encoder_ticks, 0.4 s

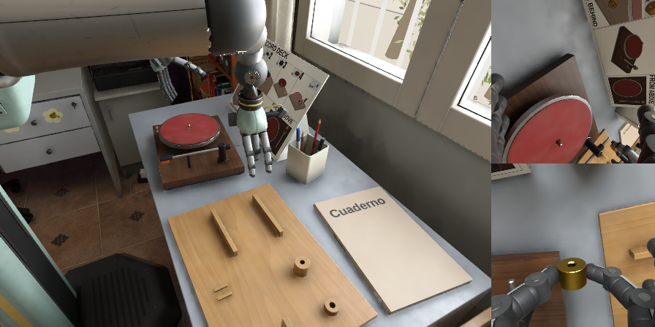R joints 94 18 -113 85 -69 5 -106, 561 -97 98, 0 0 -100, -12 -99 0, 21, tips 0 -21 144, 23 78 145, 0 18 146, -23 79 145. L joints 91 83 -110 128 -35 -15 -90, 499 278 163, 51 -35 -79, 65 -44 62, 126, tips 0 75 145, 23 -74 147, 0 -74 147, -23 -74 147. Torso joints 721. Base. Camera 260 -687 592, 34 70 -63, 90 -44 0
3116,2258,766,3012,1263,2108,839,21,0,-21,144,23,78,145,0,18,146,-23,79,145,3082,2988,796,3504,1644,1878,1028,126,0,75,145,23,-74,147,0,-74,147,-23,-74,147,721,0,0,2048

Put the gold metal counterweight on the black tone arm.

3098,2146,762,2868,1264,2145,817,6,0,5,132,23,78,145,0,-20,124,-23,78,145,3080,2988,795,3504,1646,1877,1027,126,0,75,145,23,-74,147,0,-74,147,-23,-73,147,723,0,0,2048
